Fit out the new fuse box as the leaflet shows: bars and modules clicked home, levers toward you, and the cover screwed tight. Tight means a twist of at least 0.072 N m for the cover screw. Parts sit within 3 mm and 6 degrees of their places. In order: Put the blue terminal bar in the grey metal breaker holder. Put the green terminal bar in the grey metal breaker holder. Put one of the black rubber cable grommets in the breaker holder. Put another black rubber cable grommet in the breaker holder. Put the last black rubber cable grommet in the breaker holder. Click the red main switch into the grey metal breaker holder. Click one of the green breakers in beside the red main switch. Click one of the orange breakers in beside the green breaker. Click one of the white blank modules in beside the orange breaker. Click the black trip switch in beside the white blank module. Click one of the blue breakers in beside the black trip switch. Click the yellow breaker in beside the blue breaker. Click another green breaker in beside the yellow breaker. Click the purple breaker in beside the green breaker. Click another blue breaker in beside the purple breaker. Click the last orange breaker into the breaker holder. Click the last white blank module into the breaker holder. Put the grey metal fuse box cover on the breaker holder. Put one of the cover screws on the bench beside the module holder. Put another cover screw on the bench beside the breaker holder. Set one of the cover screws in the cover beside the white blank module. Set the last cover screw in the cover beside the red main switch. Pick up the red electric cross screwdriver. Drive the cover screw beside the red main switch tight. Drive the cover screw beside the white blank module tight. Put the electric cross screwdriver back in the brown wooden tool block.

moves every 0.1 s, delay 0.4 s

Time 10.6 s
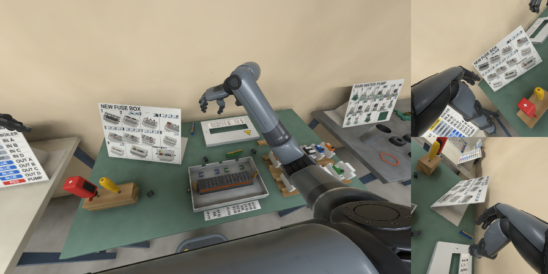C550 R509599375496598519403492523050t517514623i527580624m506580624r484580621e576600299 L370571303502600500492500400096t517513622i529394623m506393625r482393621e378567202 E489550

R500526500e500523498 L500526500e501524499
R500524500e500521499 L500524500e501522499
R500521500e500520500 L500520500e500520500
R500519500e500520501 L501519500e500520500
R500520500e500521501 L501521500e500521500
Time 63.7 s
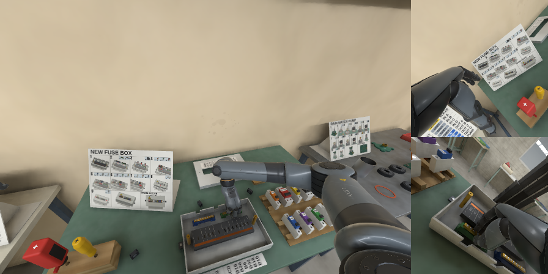C534 R532661336500600498525499403010t516534623i525561625m506561625r487542558e587579311 L365577291502600500499500400096t517513622i529394623m506393625r482393621e381573191 E486534

R500502501i500495500r500499503
Rt500504500i500495500m500496500
Rt500499500i500495500m500495500
Rt501508498i500497499m500497499
Rt501509497m500498498r500500498
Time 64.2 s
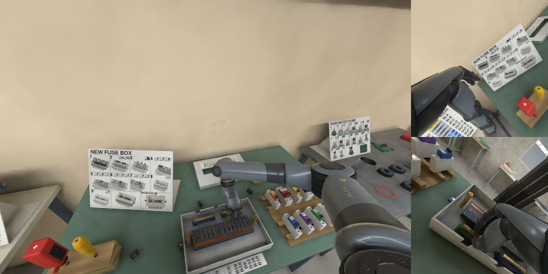C534 R532662336500600498525499403010t517534624i525560625m506559625r487541566e587579311 L365577291502600500499500400096t517513622i529394623m506393625r482393621e381573191 E486534

Rt501511497i500498499m500497498
Rt501509498i500497499
Ri500496499r500501499
hold
hold
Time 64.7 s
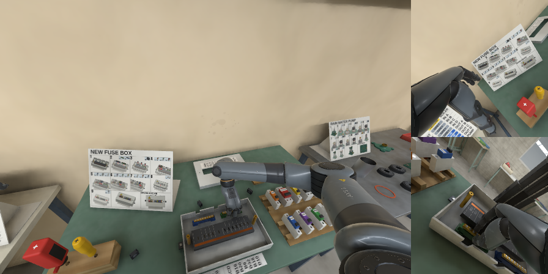C534 R532662336500600498525499403005t517536624i524558625m506557624r487540566e587579311 L365577291502600500499500400096t517513622i529394623m506393625r482393621e381573191 E486534

R500502499
R500503500t501510497i500496499m500496499r500500499
R500504500t501511496i500495498
R500505500t501512496m500495498r500500498
R500506500t501513496i500494498
R500508500t501515495m500495498
R500509500
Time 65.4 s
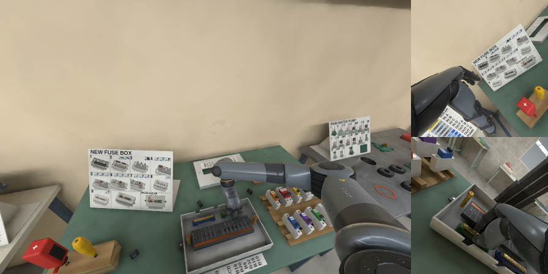C534 R532662336500600498525498403004t517536624i524557625m506557624r487541564e587579311 L365577291502600500499500400096t517513622i529394623m506393625r482393621e381573191 E486534

R500510500t502517495i499493498m500493498r500500499
hold
hold
hold
R500509500t502518493
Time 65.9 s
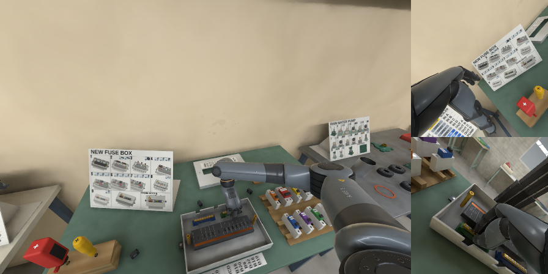C534 R532662336500600499525499403003t516536624i524556624m506556623r487541562e587579311 L365577291502600500499500400096t517513622i529394623m506393625r482393621e381573192 E486534

R500508500i499493497m500492497r500500499
R500506500t502520493i499492497r500501498
R500504500t502517494i499493497m500493497r500500497
R500503500t502514495i500495498m500494498r500501497
R500501500t501511497i500496499m500495499
R500500500t501510497i500497499m500496499r500501498
R500498500t501508498
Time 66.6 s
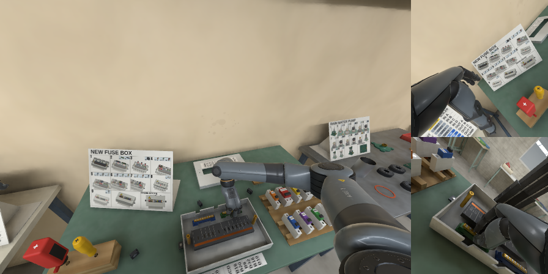C534 R532662336500600498525498403003t516537624i524556624m506556624r487542560e587579311 L365577291502600500499500400096t517513622i529394623m506393625r482393621e381573192 E486534

R500497500i500497499m500497499
R500496500t501507498r500500501
R500495500i500498499
R500494499t501506498r500499502
Rm500498499r500499502
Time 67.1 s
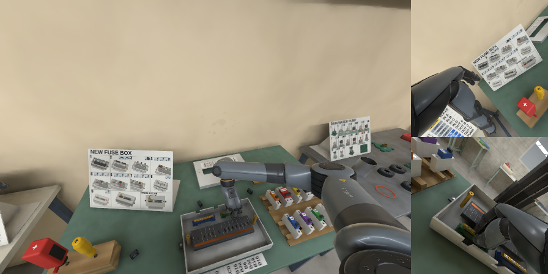C535 R532662335500600498525498403004t517536624i524557625m506556625r486542557e587579310 L365577291502600500499500400096t517513622i529394623m506393625r482393621e380573191 E486534

Rt500504499i500497499
R500501500i500499500r500500502
Rt500501500
hold
hold
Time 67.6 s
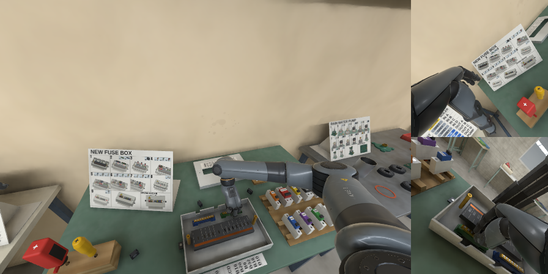C534 R532660336500600499525499403000t517541623i524555624m506554624r487541559e588578311 L365577291502600500499500400096t517513622i529394623m506393625r482393621e381573191 E486534

R500495500
R500489500
R500485500e504490502
R500487500
R500492500
R500497500
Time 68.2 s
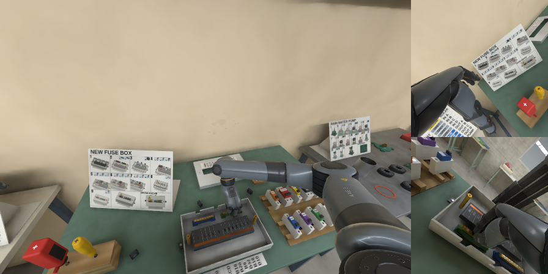C535 R532658336500600498525499403000t517541623i524555624m506554624r487542561e588577310 L365577291502600500499500400096t517513622i529394623m506393625r482393621e381573191 E486534

hold
hold
R497499501500502500500
R494498502500505500500t500496501i500503501m500504501r500499502
R489497503500509500500t500488501i501510501m500511501r500499504
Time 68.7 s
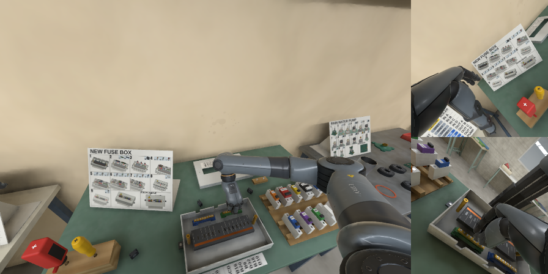C535 R532653336500600498525499403000t517541623i524555624m506554624r487542561e589574311 L365576291502600500499500400096t517513622i529394623m506393625r482393621e380573191 E486534

R484496505500513500500t500483501i501514501m500514501r500499505
R481495506500516499500i501512500m500512500r500499504
R480495506500516499500
R480494506500516499500r500500501
R480494506500517499500
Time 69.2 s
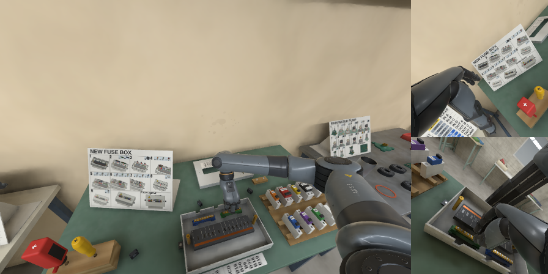C534 R527652337500600499513499401015t517532624i525563625m506564625r487540564e588574312 L365576291502600500499500400096t517513622i529394623m506393625r482393621e380573191 E486534

R480494506500517500500t500499500
R480495506500517500500
R480496506500517500500e494499503
R480498506500517499500
R481500506500517500500
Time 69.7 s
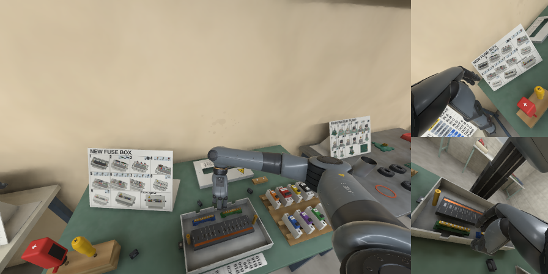C535 R517649341501600498482498402030t517524624i526570625m506570624r487540567e584576314 L365576291502600500499500400096t517513622i529394623m506393625r482393621e380573191 E486534

R481503504500516500500
R481506504500516500500
R481507504500517500500
R481507505501517501500
R481507504501516501500
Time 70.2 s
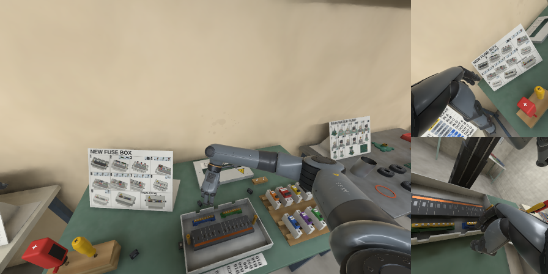C535 R506649344502600497452498412030t517524624i526570625m506570624r487540567e581577315 L365577291502600500499500400096t517513622i529394623m506393625r482393621e381573191 E486534

R483509503500515500500
R486511503500512500500e496504500
R491515502501508501500e496504500
R496517501501504501500
R499519500
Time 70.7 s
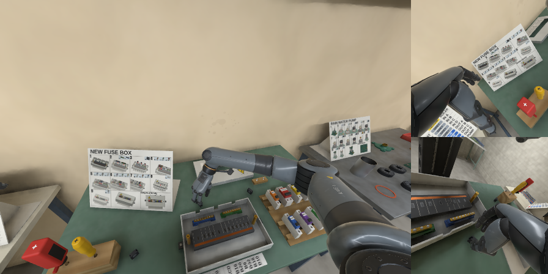C535 R496653346501600497428499431030t517524624i526570625m506570624r487540567e578581314 L365577291502600500499500400096t517513622i529394623m506393625r482393621e380573191 E486534

R500519500
R500515500
R500509500
R500504499
hold
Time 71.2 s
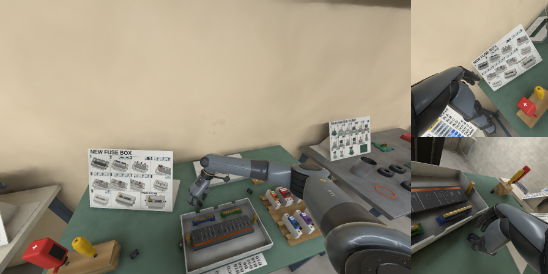C535 R494662347500600497423498436030t517524624i526570625m506570624r487540567e575585314 L365577291502600500499500400096t517513622i529394623m506393625r482393621e380573191 E486534

hold
hold
hold
R500500501t500503500i500497500m500497500
Rt500506500i500495500m500495500
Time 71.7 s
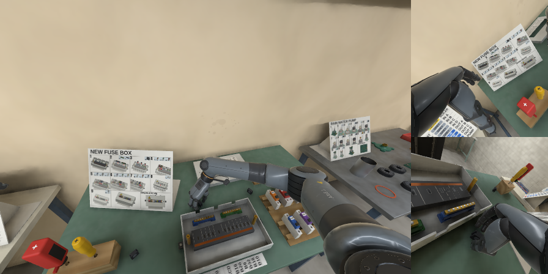C535 R494665347500600497423498436030t517524624i526570625m506570624r487540567e575586313 L365577291502600500499500400096t517513622i529394623m506393625r482393621e380573191 E486534

R500499501i500495500
Rt500505500i499495500m500495500
Rt500504500i499495500m500495500
Rt500505500i499495500m500495500
Rt500505500i499494500m500495500
Rt500505500i499494500m500495500
Rt500501500i500498500m500499500
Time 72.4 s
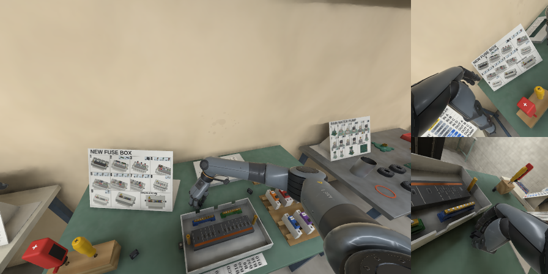C535 R494665347500600497423498436018t517530624i525564625m506564625r487540567e574586314 L365577291502600500499500400096t517513622i529394623m506393625r482393621e381573191 E486534

Rt501509497i500496498m500497498r500500499
Rt502516494i499493497m500494497r500500497
Rt502521492i499490496m500492496
Rm500492496r500500497
Ri499489496m500491496r500500497
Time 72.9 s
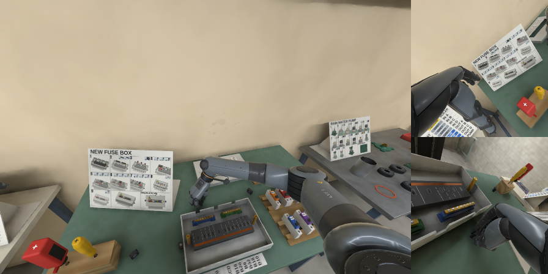C534 R494665347500600497423498436010t517532624i525559625m506560625r487540567e574586314 L365577291502600500499500400096t517513622i529394623m506393625r482393621e381573191 E486534

R500499500r500500497
R500494500r500500497
R501486500
R501477500r500501497
R500472499500501500500
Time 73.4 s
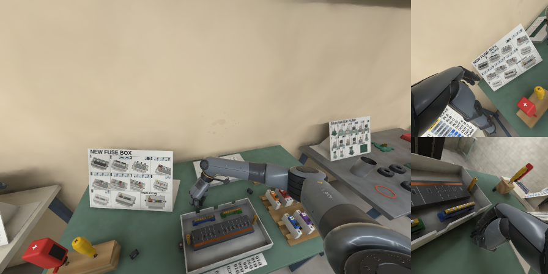C535 R494665347500600497423498436008t517535623i525559625m506559624r487540562e574586314 L365577291502600500499500400096t517513622i529394623m506393625r482393621e381573191 E486534

R501476499500505500500
R503484498499510500500r500501499e515489498
R505491498499514500500
R506495498500517500500
R506497497500518500500
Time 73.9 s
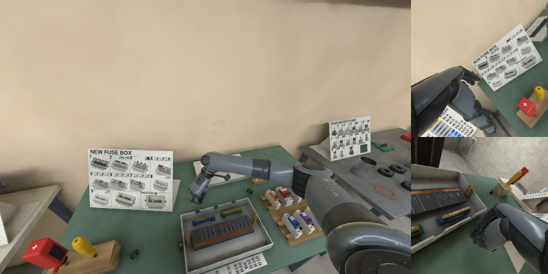C535 R494655347500600498422499437007t517535623i525559625m506559624r487541558e579581314 L365577291502600500499500400096t517513622i529394623m506393625r482393621e380573191 E486534

R505497497500517500500
R505497497500517500500
R506497498500517500500
R506497498500517500500
R506497497500518500500
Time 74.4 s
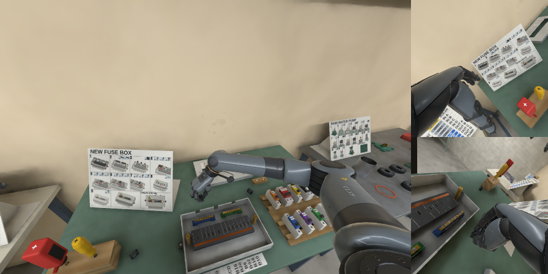C535 R497650346500600497407499462007t517535623i525559625m506559624r487542557e589577310 L365577291502600500499500400096t517513622i529394623m506393625r482393621e380573191 E486534

R506497497500518500500e515491491
R506497497500517500500
R506497497500517501500
R506497497500518501500
R506496497500518500500
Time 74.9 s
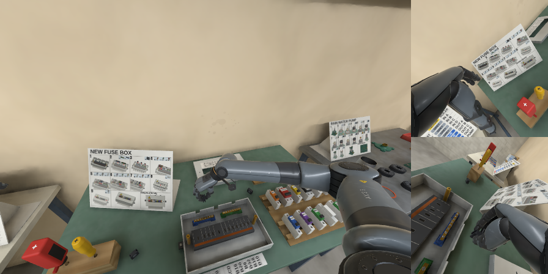C535 R500649344499600497400499494007t517535623i525559625m506559624r487542557e597573305 L365577291502600500499500400096t517513622i529394623m506393625r482393621e380573191 E486534

R505497497500517500500
R505498497500517500500
R505498498500517500500
R506500498500517500500
R506501498501518500500
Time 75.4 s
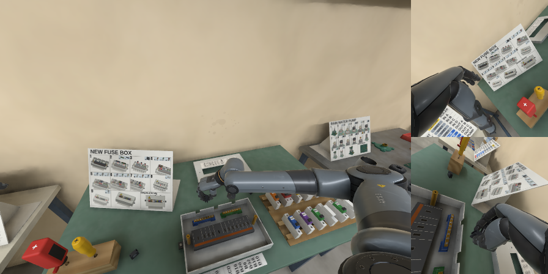C535 R504647343498600498403499526007t517535623i525559625m506559624r487542557e604573300 L365577291502600500499500400096t517513622i529394623m506393625r482393621e380573191 E486534

R506502498501518500500
R506502498500517500500
R506502498500517500500
R506502498500518500500
R506502498500518500500e501511493
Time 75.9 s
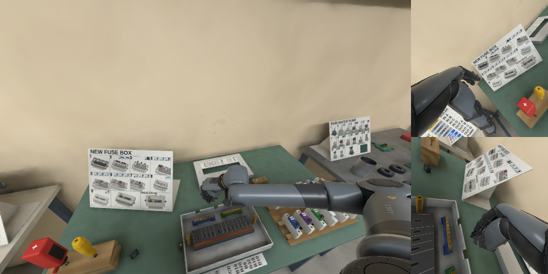C535 R507647341497600499417498556007t517535623i525559625m506559624r487542557e607579293 L365577291502600500499500400096t517513622i529394623m506393625r482393621e380573191 E486534

R506502498500517500500
R506502498500517500500
R506502498500517500500
R506502498500517499500
R506502498500517499500
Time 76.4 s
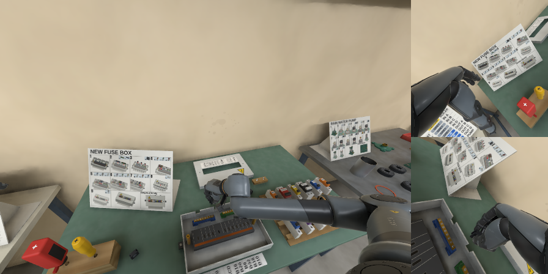C534 R510647340497600500439498579007t517535623i525559625m506559624r487542557e608585289 L365576291502600500499500400096t517513622i529394623m506393625r482393621e380573191 E486534

R505503498500515499500
R504504499500512500500
R503507499500507500500
R501508499
R500507500
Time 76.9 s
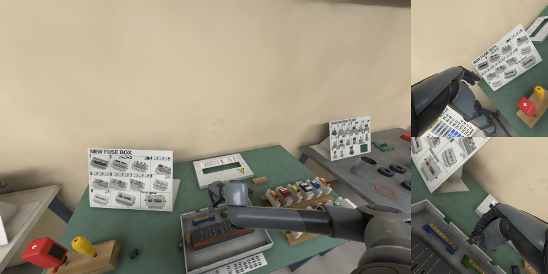C535 R514648339497600500467499594007t517535623i525559625m506559624r487542557e606592285 L365576291502600500499500400096t517513622i529394623m506393625r482393621e380573191 E486534

R500505500
hold
hold
R500500500
hold
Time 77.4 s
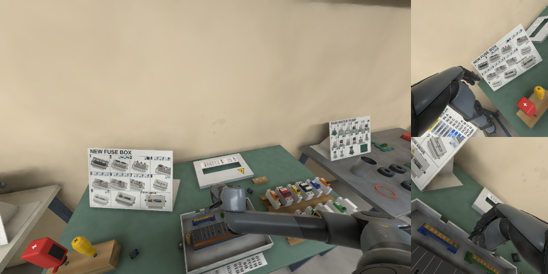C535 R515652338497600501475499597007t517535623i525559625m506559624r487542557e605595284 L365576291502600500499500400096t517513622i529394623m506393625r482393621e380573191 E486534

hold
R500501500501500500500
R500502500
R500503500
R500504500
R500504500t503518494i499488496r500501499
R500503500
R500503500
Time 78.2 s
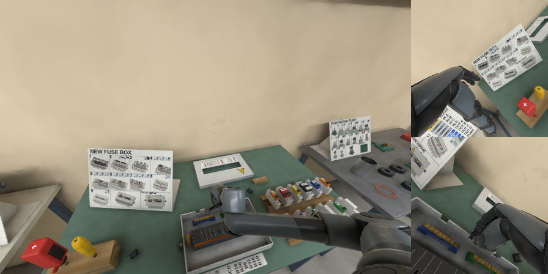C535 R514653338497600502475498597007t517535623i525559625m506559624r487542557e605595284 L365576291502600500499500400096t517513622i529394623m506393625r482393621e380573191 E486534

R500503500
hold
hold
hold
R500502499t504527488i499485493m500488494
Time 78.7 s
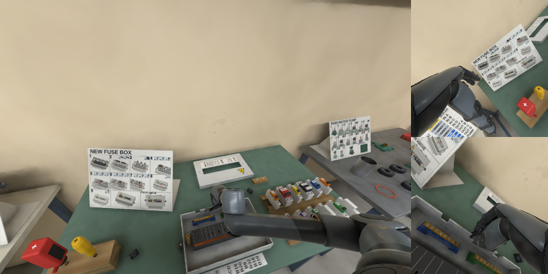C535 R514655339497600501475498597007t517535623i525559625m506559624r486543556e605596284 L365576291502600500499500400096t517513622i529394623m506393625r482393621e380573191 E486534

R500505499t505530486i499483492m500487493
R500506500t505531486m500486493
R500507500
R501506500i499482492
R501505500
R500505500
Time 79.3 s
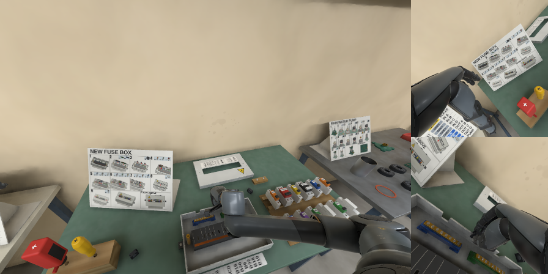C535 R514656338497600501475498597007t517535623i525559624m506559624r486543556e604597283 L365576291502600500499500400096t517513622i529394623m506393625r482393621e380573191 E486534

R500505500e499499501
R500504500
R501504500
R501504500
R501505500
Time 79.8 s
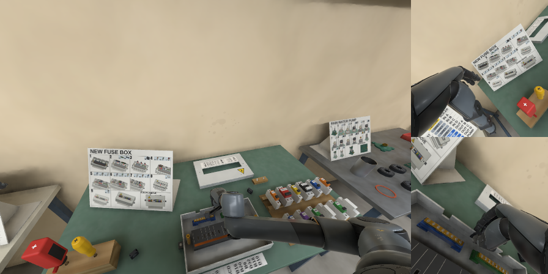C535 R514659338497600501475498597007t517535623i525559624m506559624r486543556e604598283 L365576291502600500499500400096t517513622i529394623m506393625r482393621e380573191 E486534

hold
hold
hold
R501503499
R501501499
